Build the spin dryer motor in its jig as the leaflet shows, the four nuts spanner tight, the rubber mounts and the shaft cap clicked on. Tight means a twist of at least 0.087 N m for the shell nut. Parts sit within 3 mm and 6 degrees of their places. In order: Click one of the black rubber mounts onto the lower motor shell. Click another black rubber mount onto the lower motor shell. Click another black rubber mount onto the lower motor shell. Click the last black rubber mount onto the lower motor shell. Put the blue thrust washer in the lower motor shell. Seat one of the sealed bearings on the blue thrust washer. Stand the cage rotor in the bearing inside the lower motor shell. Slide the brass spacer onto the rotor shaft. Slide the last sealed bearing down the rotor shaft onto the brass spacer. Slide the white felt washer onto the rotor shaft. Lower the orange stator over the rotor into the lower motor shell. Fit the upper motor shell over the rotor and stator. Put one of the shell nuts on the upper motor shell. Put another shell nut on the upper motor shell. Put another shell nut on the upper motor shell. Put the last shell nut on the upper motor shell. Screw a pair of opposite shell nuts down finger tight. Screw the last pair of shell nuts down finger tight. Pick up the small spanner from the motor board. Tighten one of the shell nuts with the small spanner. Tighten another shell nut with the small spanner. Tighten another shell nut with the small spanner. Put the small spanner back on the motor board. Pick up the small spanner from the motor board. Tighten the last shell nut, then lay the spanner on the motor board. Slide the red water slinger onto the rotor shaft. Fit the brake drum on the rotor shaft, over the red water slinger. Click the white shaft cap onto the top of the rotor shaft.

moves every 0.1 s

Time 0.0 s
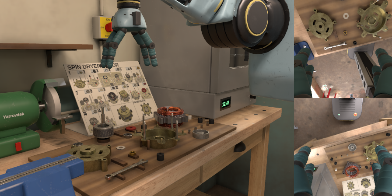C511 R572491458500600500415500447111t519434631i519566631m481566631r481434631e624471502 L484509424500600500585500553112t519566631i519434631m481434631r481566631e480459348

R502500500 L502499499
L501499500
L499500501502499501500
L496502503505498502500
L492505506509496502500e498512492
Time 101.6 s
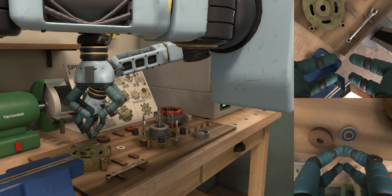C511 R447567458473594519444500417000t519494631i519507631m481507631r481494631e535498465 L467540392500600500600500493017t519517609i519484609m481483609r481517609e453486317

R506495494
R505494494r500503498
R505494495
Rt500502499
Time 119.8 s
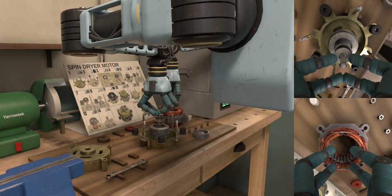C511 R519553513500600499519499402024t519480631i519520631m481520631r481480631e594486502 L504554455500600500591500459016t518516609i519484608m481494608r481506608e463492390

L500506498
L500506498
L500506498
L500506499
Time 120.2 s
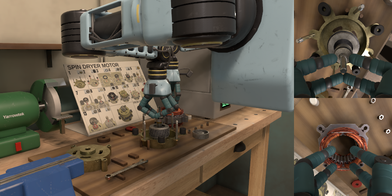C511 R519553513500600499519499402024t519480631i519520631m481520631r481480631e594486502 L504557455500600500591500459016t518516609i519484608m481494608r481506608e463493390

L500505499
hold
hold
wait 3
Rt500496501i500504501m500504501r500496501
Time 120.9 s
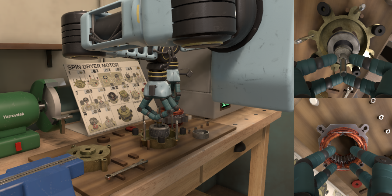C511 R519553513500600499519499402024t519480631i519520631m481520631r481480631e594486502 L504558455500600500591500459016t518516609i519484608m481494608r481506608e463494390

Rt500484504i500516504m500516504r500484504
Rt500470503i500531503m500532503r500468503
Rt500462499i500536500m500536500r500464500
Ri500533497m500533497r500467497
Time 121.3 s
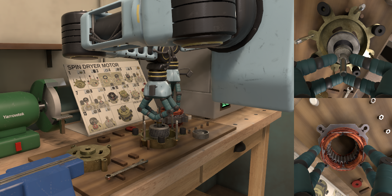C511 R519553513500600499519499402088t519446634i519550634m481551634r481449634e594486502 L504558455500600500591500459016t518516609i519484608m481494608r481506608e463494390

Rt500482496
hold
Lm500503498r500497498
Rm500501499
R501502499 L500500498t500499499i500502499m500501499r500499499
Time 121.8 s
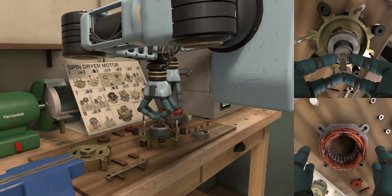C511 R519553513500600499519499402111t519434631i519566631m481566632r481434632e594486502 L504558455500600500591500459016t518516609i519484608m481494608r481506608e463494390

R502505498501501499500 L500499498t500501500i500499500m500498500r500502500
R502505498 L500494498t500503500i500497500m500496500r500504500
R501503498 L499488498t500505500i500495500m500494500r500506500
L495480494500498500500t500508501i500492501m500484500r500515500
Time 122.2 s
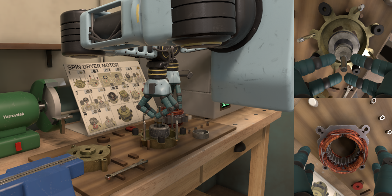C511 R520555513501600500518500402111t519434631i519566631m481566631r481434632e594486502 L503555455500600500591500459023t518520609i519481609m481490608r481511608e463493390

L489475490500497500500t500504500i500496500
L478480482500494500500t500502500m500489500
L467491475500491500500r500505500
L459505468500488500500m500499500
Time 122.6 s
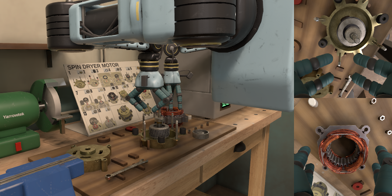C511 R520555513500600500518500402111t519434631i519566631m481566631r481434632e594486502 L495550449500600501594500467029t518523609i519477609m481477609r481523609e458490384

L453514464499487500500
L451520462499487500500
L450522462499486500500
L450523462499486500500
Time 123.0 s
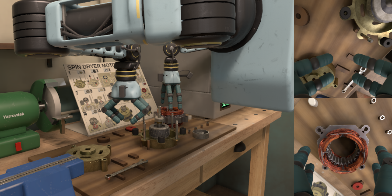C511 R520555513501600500518500402111t519434631i519566631m481566631r481434632e594486502 L478557436500600500598500483029t518523609i519478609m481477609r481523609e450492368

L450522461500486500500
L452522462500487501500
L454521464500487501500
L461518469499489501500
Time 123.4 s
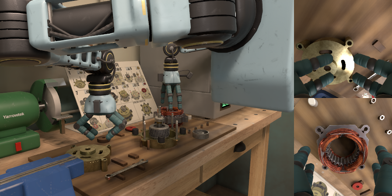C511 R520555512501600500518500402111t519434631i519566631m481566631r481434632e594486502 L462564424500600501600500498029t518523609i519478609m481477609r481523609e447495351

L469514476499491500500
L481509484
L491505492
L498501497500499501500
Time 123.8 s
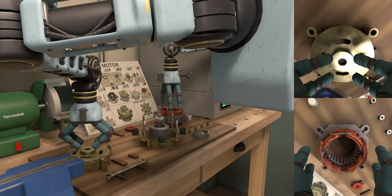C511 R519555512501600500518500402111t519434631i519566631m481566631r481434632e594486502 L455567419501600500600499504029t518523609i519478609m481477609r481523609e447496344

L500500499
hold
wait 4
R502500499
hold
